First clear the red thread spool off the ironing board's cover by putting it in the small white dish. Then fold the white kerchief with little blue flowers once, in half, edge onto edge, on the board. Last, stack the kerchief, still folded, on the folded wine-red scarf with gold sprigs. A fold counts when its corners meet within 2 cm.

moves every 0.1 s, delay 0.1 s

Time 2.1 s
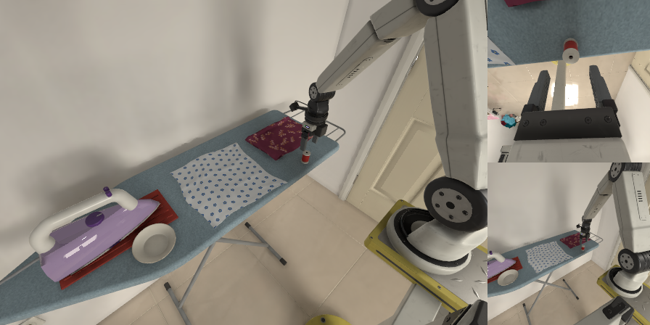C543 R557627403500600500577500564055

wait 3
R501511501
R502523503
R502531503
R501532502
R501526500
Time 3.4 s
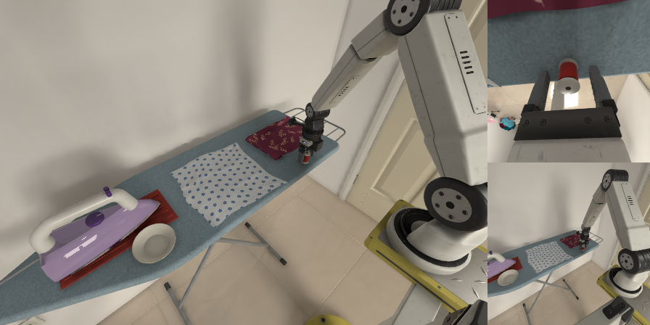C543 R557643404500600500577500564055

hold
hold
hold
R500500500500500500491
hold
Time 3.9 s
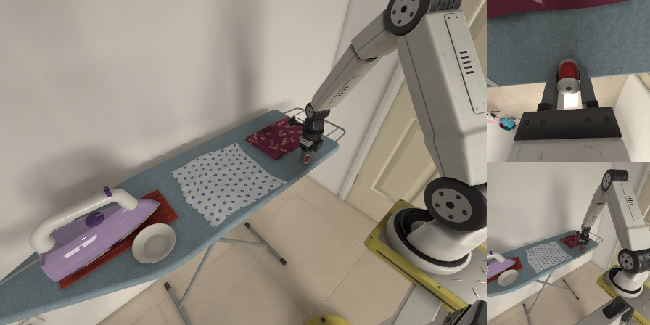C543 R557643404500600500577500564027

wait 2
R500488499
R498476498
R492464494
R483460489
R472468480
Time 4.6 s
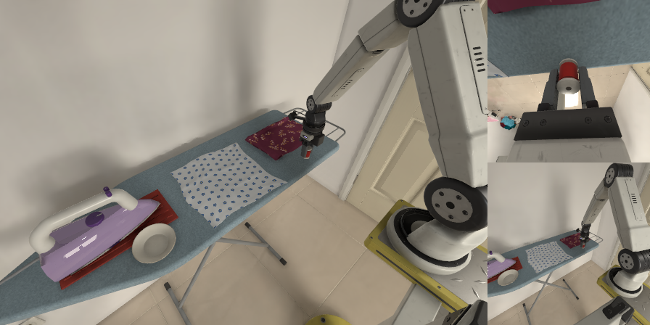C543 R556635403500600500577500564027

R463482473
R458492469
R456497468
R456500468
R456501469
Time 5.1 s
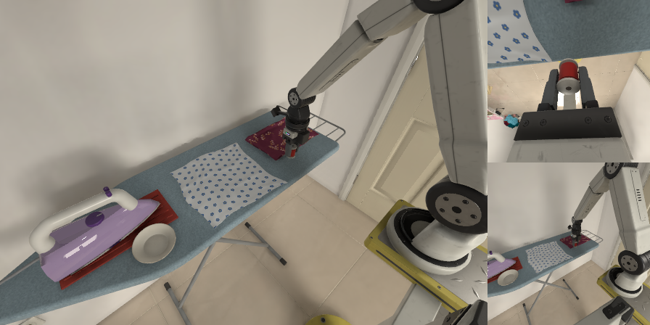C543 R537625389501600500577500564027

R456500469
R456500468
R456500468
R456500468
R456500469
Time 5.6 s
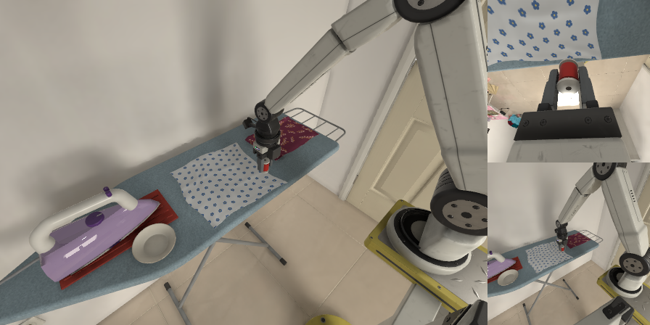C543 R514625373501600500577500564027

R456500468
R456500468
R456500468
R456500469
R456500469
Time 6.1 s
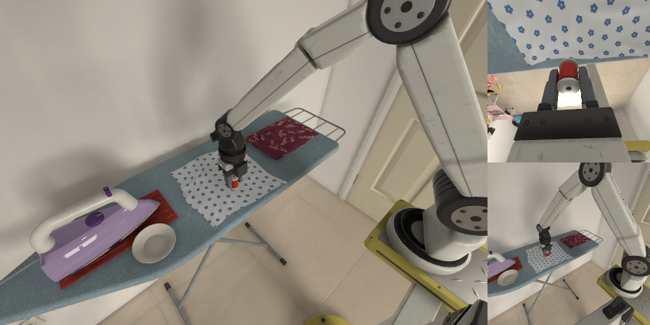C543 R491625356501600500577500564027

R456500468
R456500468
R456500468
R456500469
R456500468
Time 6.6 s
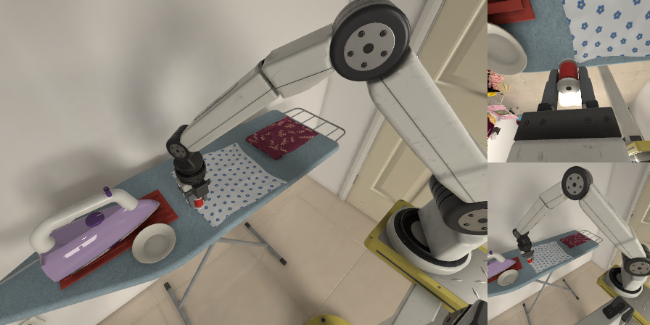C543 R468625340500600500577500564027

R457501468
R458502470
R462504473
R474510481
R487515491
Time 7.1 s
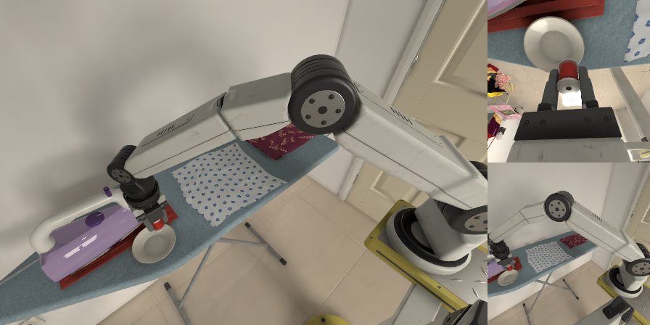C543 R446626324501600500577500564027

R496512498
hold
hold
hold
R500509500
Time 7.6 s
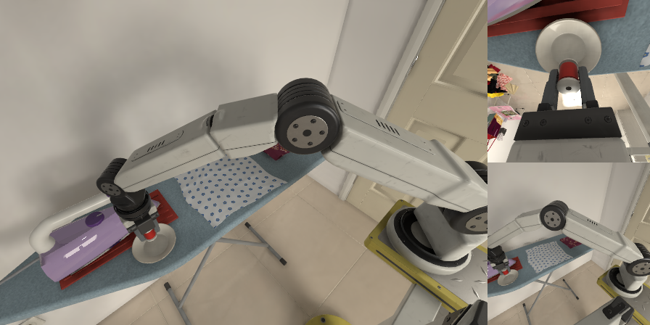C543 R442630322500600499577500564027

R499518501
R500523501
R500521500
R500517500
R500511500
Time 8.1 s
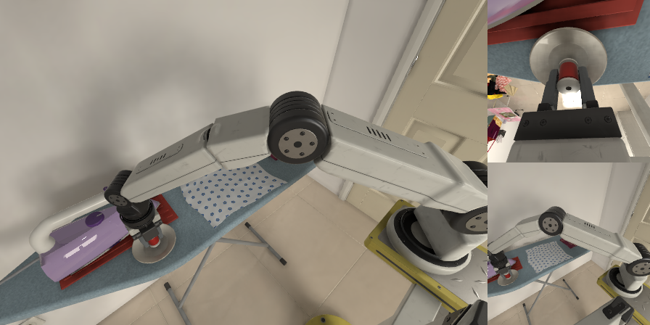C543 R442639322500600499577500564027

R500505500
R500501500501500500516
hold
hold
hold
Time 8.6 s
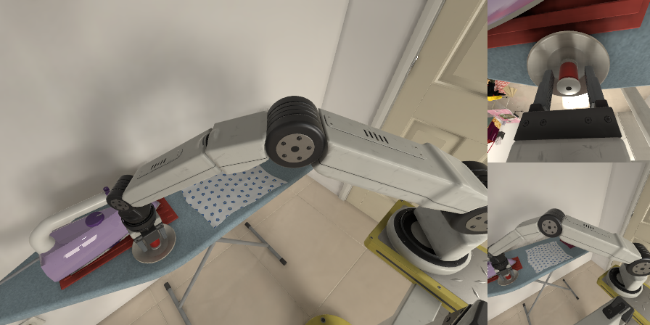C543 R442641322500600500577499564043

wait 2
R500489500
R500476500500499500500
R502465501500496500500
R506462503500493500500
R511472506499488500500
R515487507499484500497
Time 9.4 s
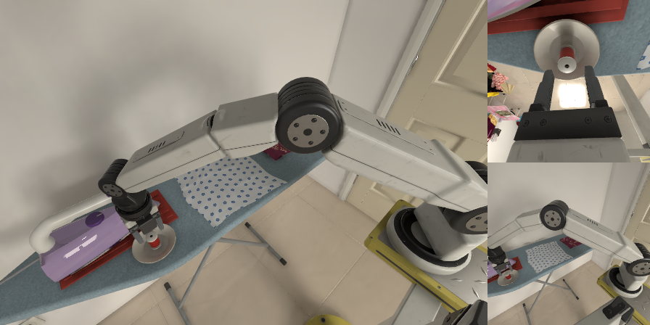C543 R443629322500600500573500568043

R516498508500482500500
R516501508500481500500
R516502508500481500500
R516502508500482500500
R517502508500482500500
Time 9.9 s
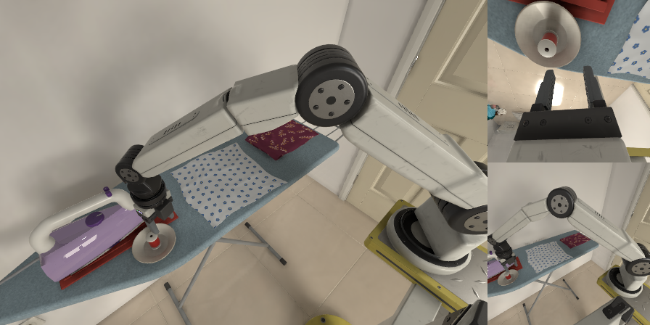C543 R451626326500600500548501588040

R517503508500481500497
R516503507500481500500
R516502507500482500500
R516502508500482500500
R516502508501481499500
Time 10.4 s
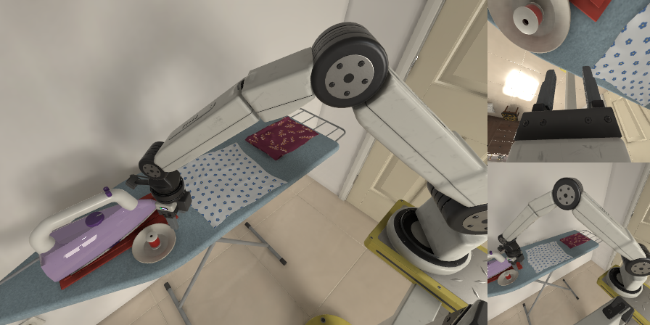C543 R460627330500600499517501599037

R516503508501481500500
R516503508500482500500
R516502508500482500500
R516502508500481500497
R516502508500481500500
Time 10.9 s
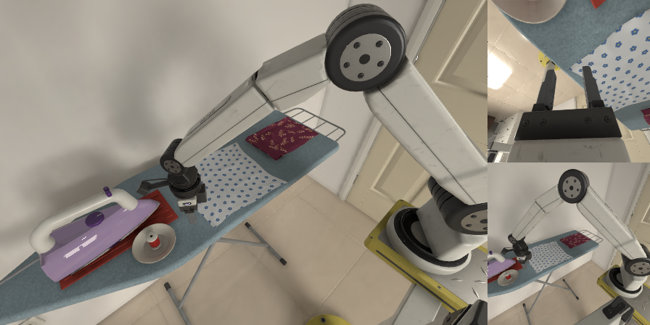C543 R468628334500600500483500599037

R517503508500482499500
R517503507500482499500
R516502507500481500500
R516503508500481500500
R516504508500482500500
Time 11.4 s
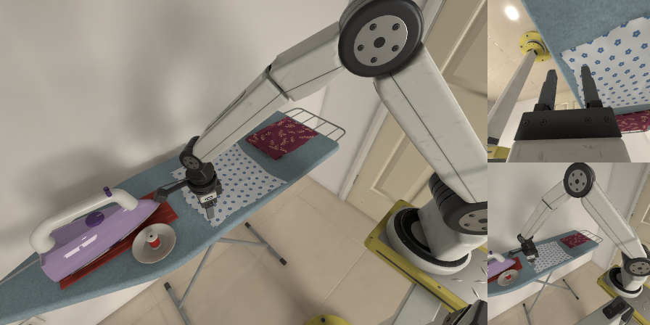C543 R477630338500600500451500587034

R516507508500482500500
R514511507500484500500
R510515505500488500500
R506517502500493500500
R502512501
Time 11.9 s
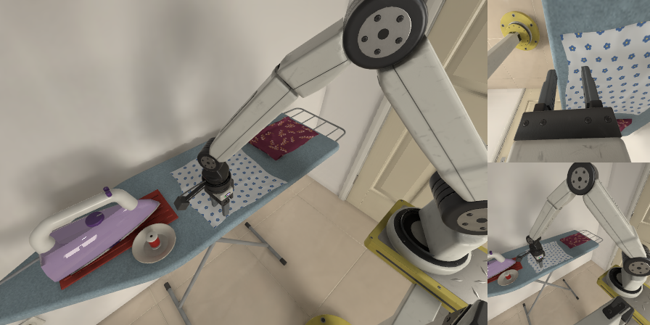C543 R484634342500600500428500569034

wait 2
R500500500
hold
R499504500500499500500
R497511499500496500500
R496516499500495500500
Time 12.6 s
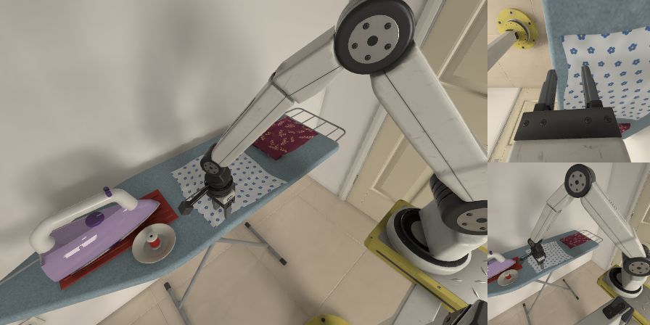C543 R485638342500600500426500567034

R497517499500496500500
R498515500500497500500
R499512500
R500507500
hold
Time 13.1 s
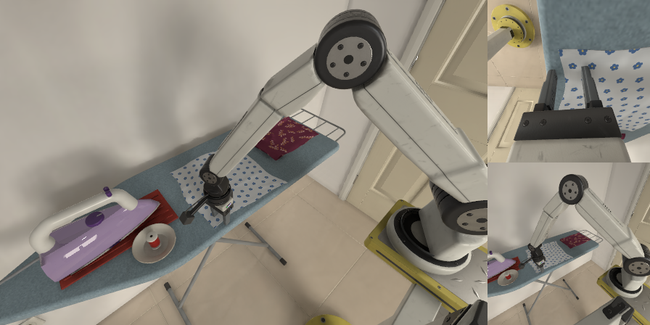C543 R483646342500600500422500562034

hold
hold
R500502500
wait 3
R500503500
hold
hold
R500503500500500500467
hold
hold
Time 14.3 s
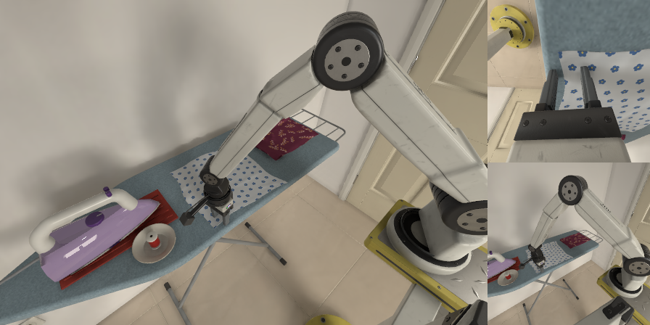C543 R483646342499600500422499562021

R502503499
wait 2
R499493502499502499500
R495482506499504499500
R488472514500506500500
R483469520500508500500
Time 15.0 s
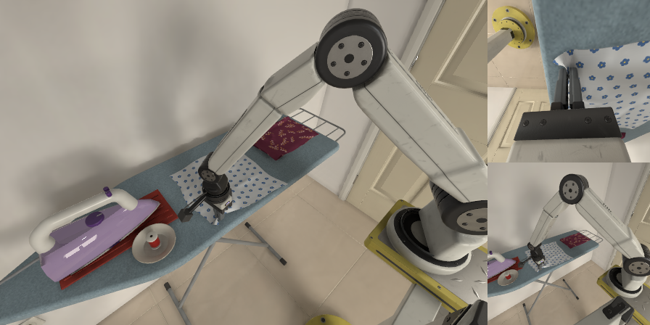C543 R482643343500600500424500564002

R476472526500510500500
R471478531500511499500
R469485534500511499500
R468490535500512500500
R468498536500513501500
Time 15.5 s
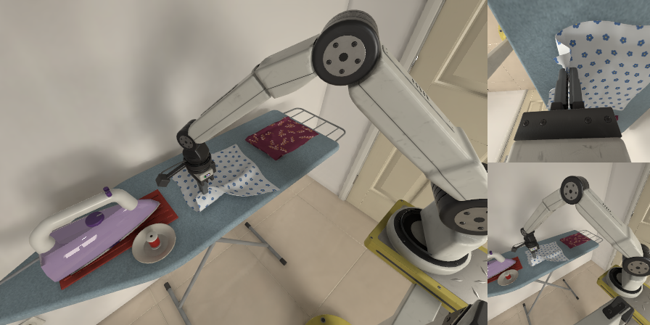C543 R470630357501600500436501577002

R468505535500513501500
R471511532501511500500
R474514528501510500500
R477517525501509501500
R478521524501509503500
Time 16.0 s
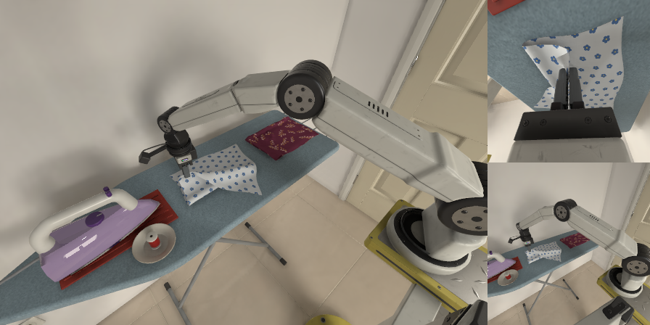C543 R454633374501600500453500588002

R480522521502507505500
R485519516502505505500
R490513510502503504500
R496507505
R499502501
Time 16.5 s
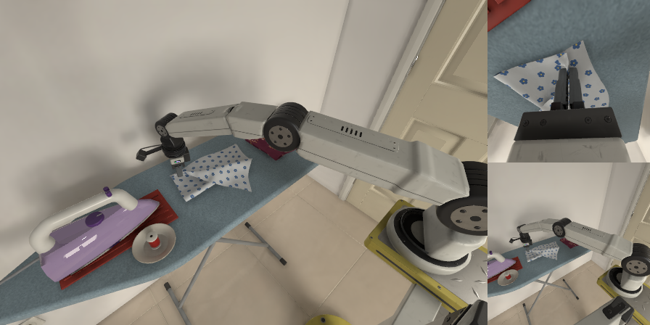C543 R446642384495600503463496593002

hold
hold
hold
R500500500500500500518
hold
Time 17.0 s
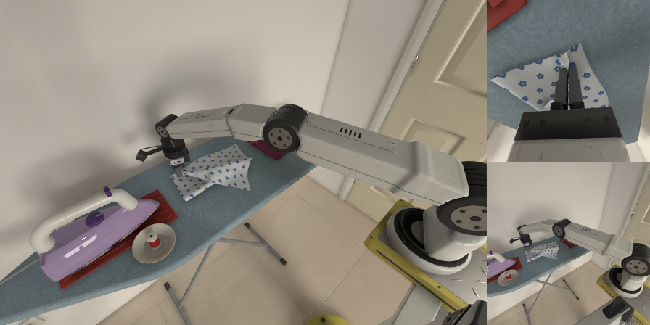C543 R446643384494600503463495593002

hold
hold
R500499500
R500489500
R502478500500501499500
R510478498500503499503
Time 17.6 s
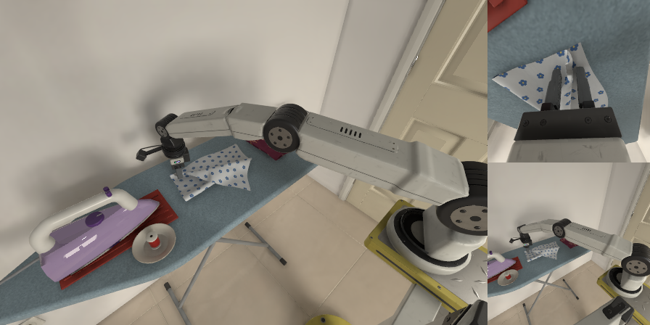C543 R446641384494600503463495593020

R519486496499506499500
R525491495499508499500
R528492494499509499500
R535494493500511499500
R541497492499512499504
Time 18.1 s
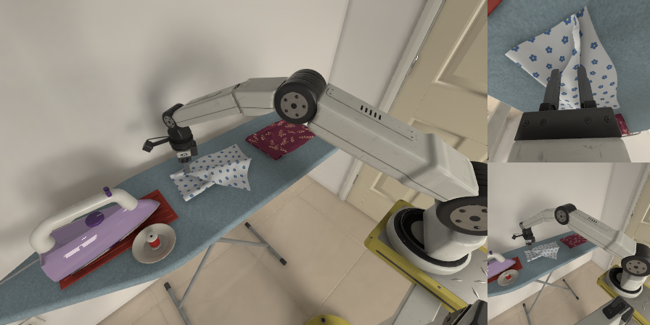C543 R455634382496600503474496596023

R547498490499514499500
R552498489499516499500
R555498488499517498500
R556498489498518498505
R554500489498517498500
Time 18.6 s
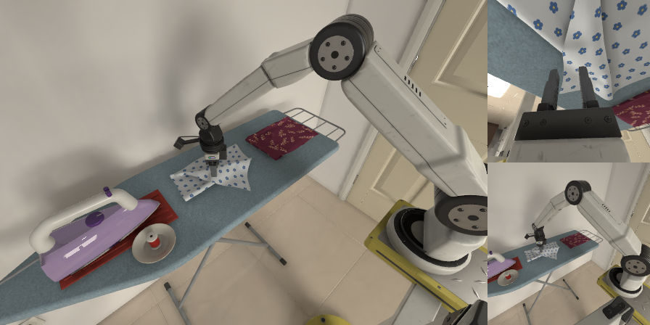C543 R480632377498600502500498600027

R551503489498516499500
R537509491499512499500
R520516496
R507514499500502499500
R502507499
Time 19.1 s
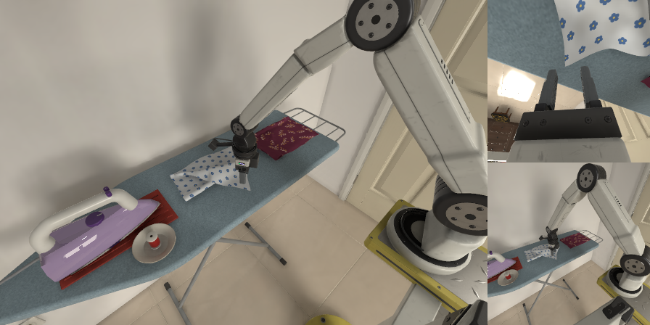C543 R501636372500600500523500597032

hold
hold
R500507501500504500500
R499514501500508500500
R499518500500508500500
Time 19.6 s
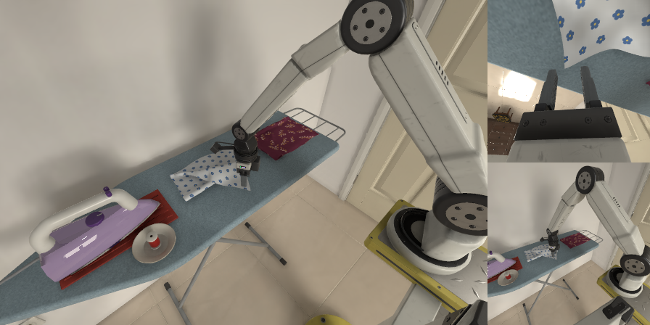C543 R502638372500600500526500597032

R499517500500505500500
R500514500
R500510500500501500500
R500505500
hold
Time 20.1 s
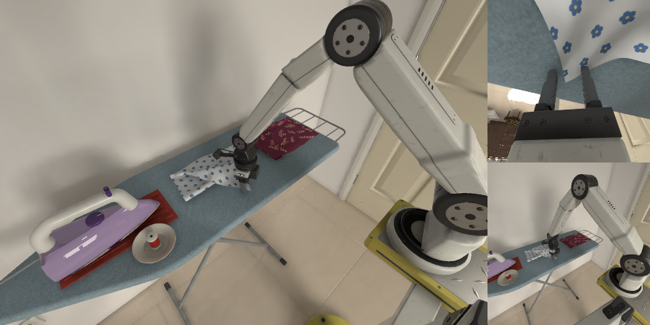C543 R501646372500600500534500594032

hold
R500502500500500500468
hold
hold
hold
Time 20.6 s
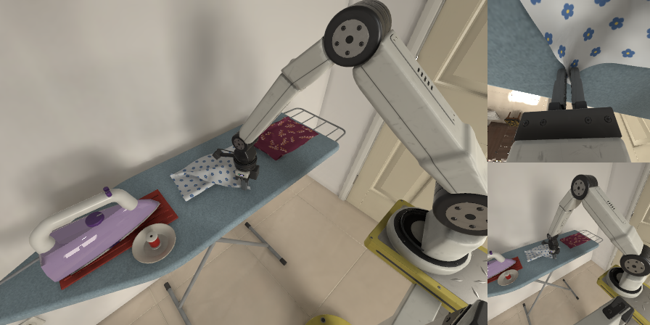C543 R501646372500600501534499594002

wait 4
R500494505499495500500
R498486511498489500500
R495480520498485500500
R494480525498483499500
R494484529498481499500
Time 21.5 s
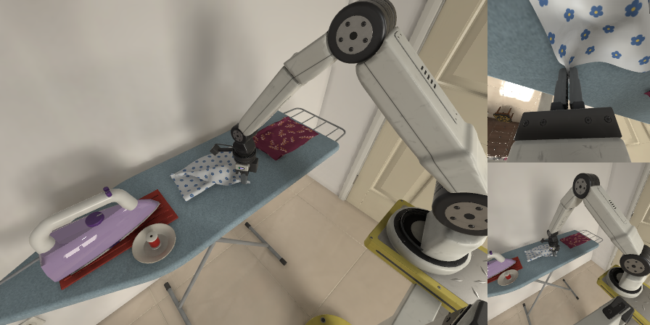C543 R500641377500600499522501598002

R494488530498481498500
R493491532498481498500
R493494532497481499500
R493497532497481499500
R493499532497481499500
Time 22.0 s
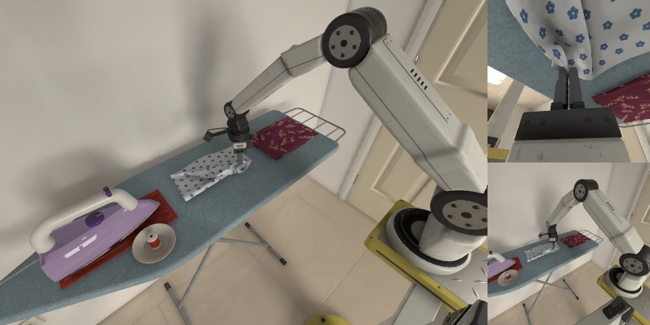C543 R497635392504600495488506599002

R492502532498481499500
R493504532497481500500
R493506531497481500500
R493508531497481500500
R493510529497481500500
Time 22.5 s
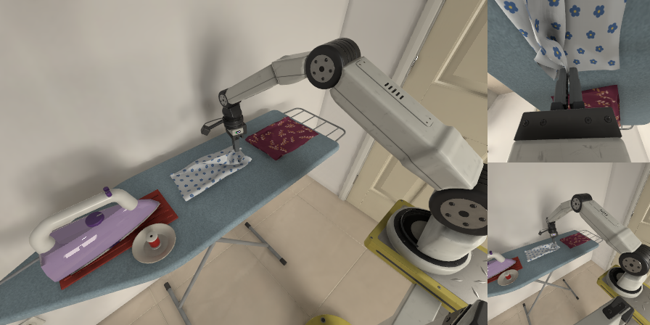C543 R493636409507599491456511589002

R494512527497482499500
R495513522498485500500
R496515516498488500500
R498510509499493500500
R499505503500497500500
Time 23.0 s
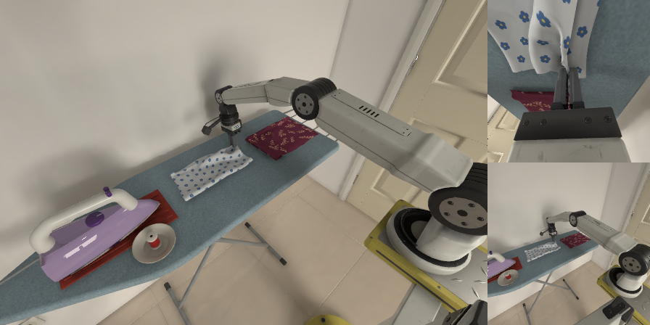C543 R491642422511599489432515572002

R500500501
R500500500
hold
R500500500500500500518
R500500500
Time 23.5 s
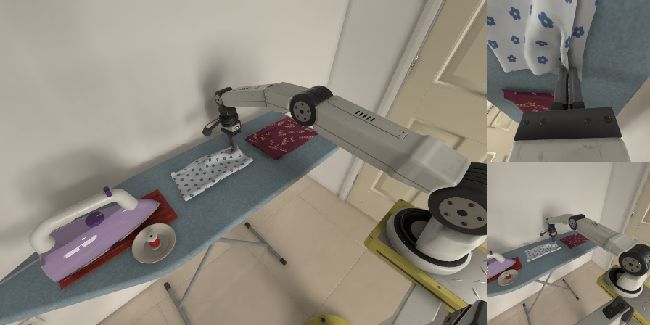C543 R491644423511599489430515570002

hold
hold
R500498500500501500500
R499491500501505500500
R498484501502510500500
R495480499503514500500
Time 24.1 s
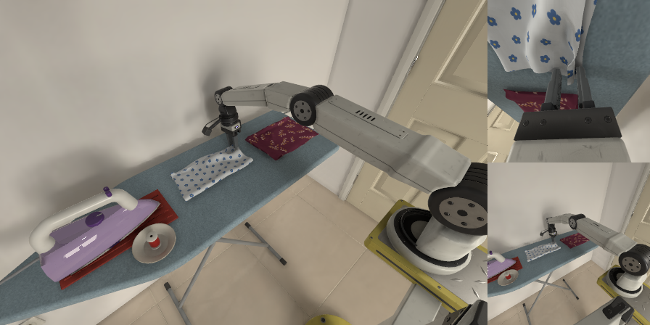C543 R491642423511599489432515572020

R491480495503517501500
R484485487502518502500
R477492480502518502497
R472497475502518502500
R470498473502518502500
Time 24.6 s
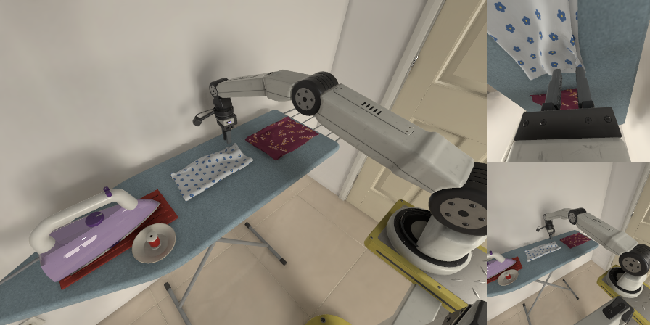C543 R484634418506599491456510589017

R471498473502518502500
R471499473502518502500
R470500473502518502500
R470499473502518502497
R470499473502518501497
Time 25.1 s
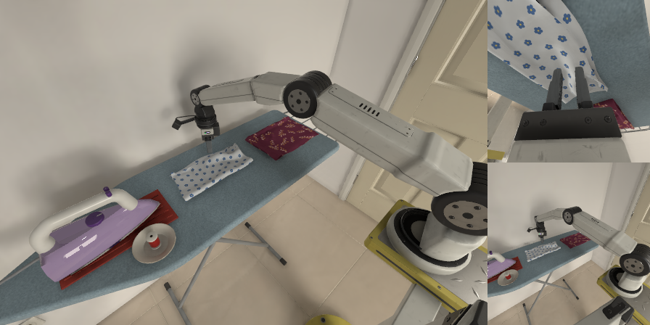C543 R468633404500600494486506599017

R471498473503518501500
R471499473503518501500
R471500474503518501500
R475508477502518501500
R480516481502518501500
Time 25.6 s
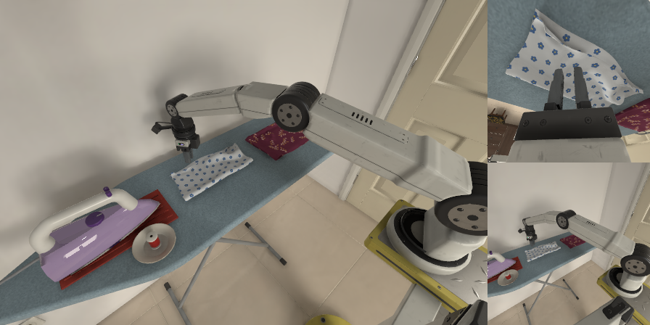C543 R453633390497600500519501598014

R488524489501515501500
R495527496501511502500
R499523499500507502500
R500515499
R500507500500501500500
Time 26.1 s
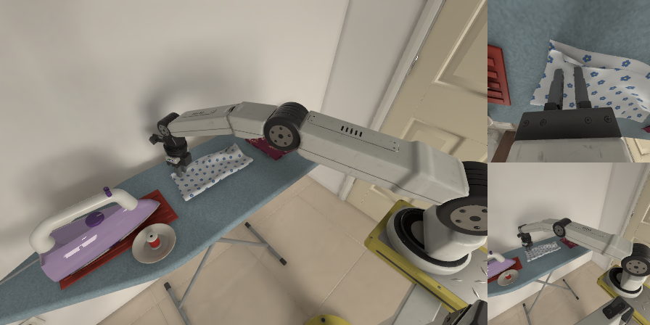C543 R447644385495600502541500591014

hold
hold
R497501499500500501500
R495502499501500502500
R493502498501500503500
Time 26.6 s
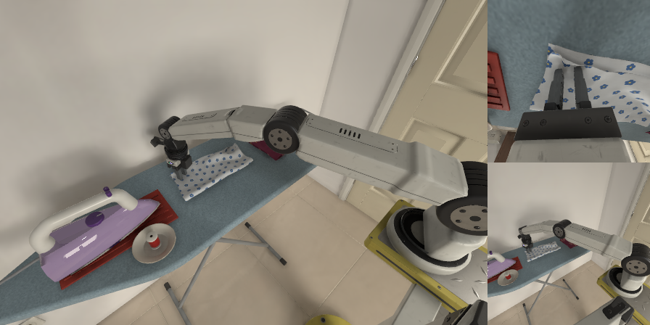C543 R447645385495600503542500591014

R492501497501500503500
hold
R498501499
R500501500501500500500
hold
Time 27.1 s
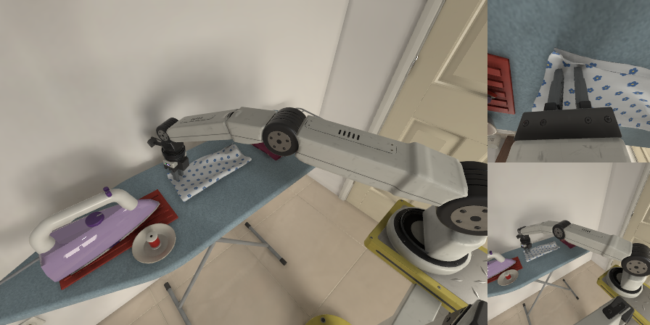C543 R444646384492600504542500591014

hold
hold
R500490500499501500500
R501478501499503499500
R505467505499505499500
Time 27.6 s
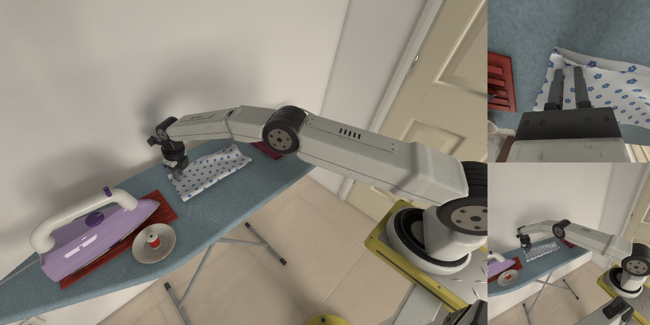C543 R444643384492600504543500590014

R512467511499508499505
R524477521499511499500
R535491530499514498506
R541498535499515498500
R542499536499516498504
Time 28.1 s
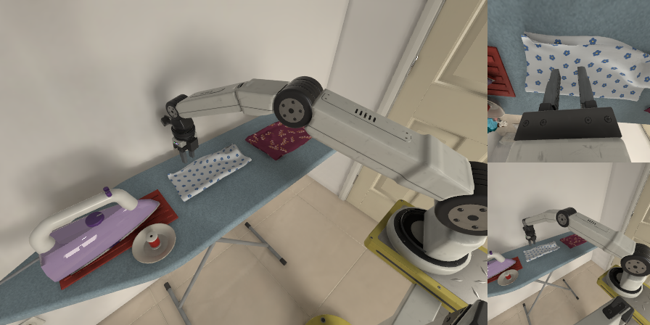C543 R456632394495600503559500581024

R543500535498516498500
R543500535498515498504
R542500535499515499500
R541500535499515499504
R539502534498515499500
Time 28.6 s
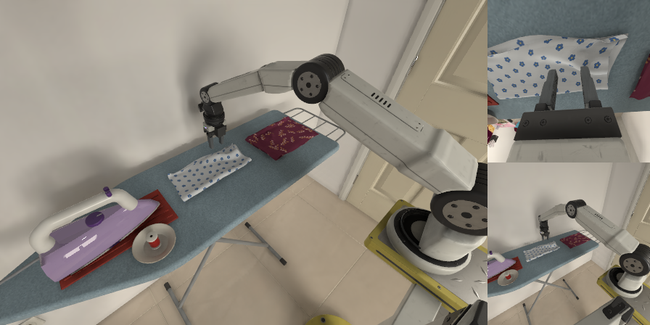C543 R478632412498600502579500561036

R536506530497513500500
R523512519497508503500
R509516508497504505500
R501512501
hold
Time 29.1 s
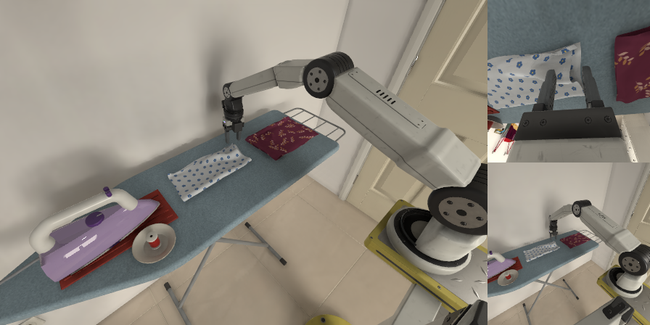C543 R490637422494600497588507547036

hold
R500500500
hold
R500504500500500500503
R500511500
R500516500
R500517500
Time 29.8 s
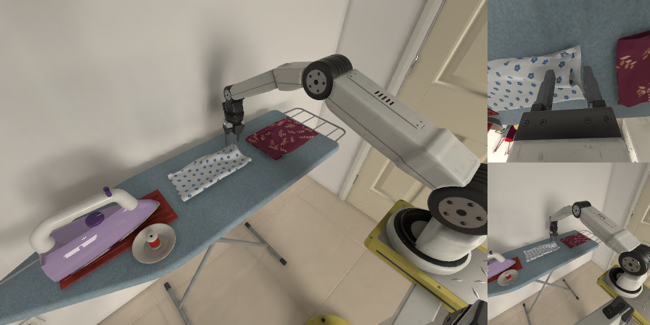C543 R490639422494600497588507547039

R500515500
R500511500
R500507501
hold
hold
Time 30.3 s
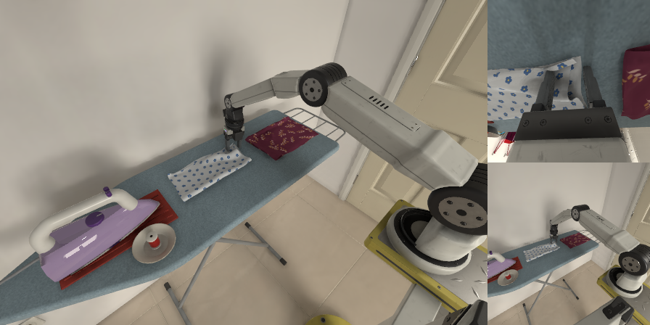C543 R490646422494600497588507547039

hold
R498502499
R496502498500499500490
R494502497
R494502497500500501490
R494502496499500501490
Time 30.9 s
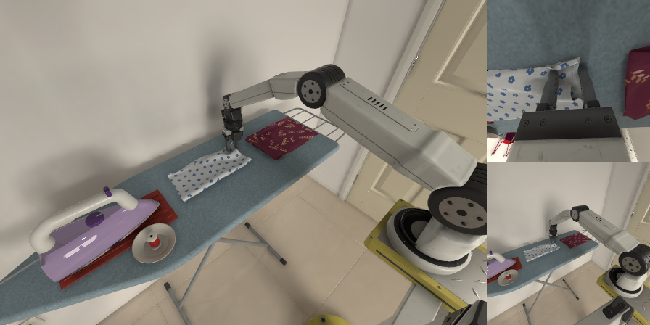C543 R489646422494600497588506548020

R495502497499500500491
R494502497500500500491
R496503497500500500495
R498502498500500500495
R501500499
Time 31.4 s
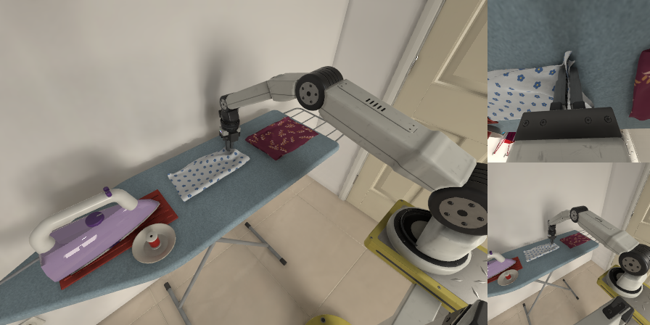C543 R486646421493600497588507548003

R504493501501500498500
R506485502502500496500
R505481503502500495490
R505484503502500496500
R503491502
